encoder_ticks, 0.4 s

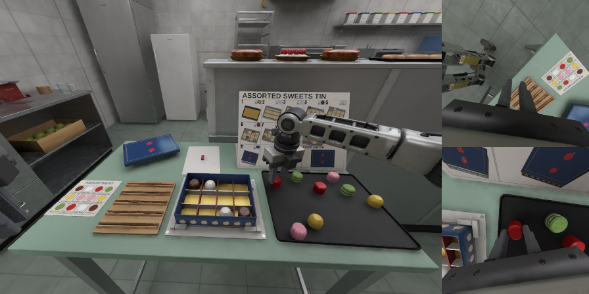R joints 85 46 -87 89 86 -89 32, 495 -237 897, 1 0 -100, 20 -98 0, 31. L joints 97 79 -72 128 107 -108 -19, 308 310 1032, 0 0 -100, 94 34 0, 16. Torso joints 374. Base. Camera 129 -9 1268, 84 -9 -54, -10 -99 0
3017,2567,1055,3065,3030,1034,2413,31,3153,2950,1227,3500,3264,816,1837,16,374,0,0,2048

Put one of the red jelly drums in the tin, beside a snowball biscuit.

3036,2567,1067,3067,3043,1008,2414,30,3153,2950,1227,3500,3264,816,1837,16,374,0,0,2048
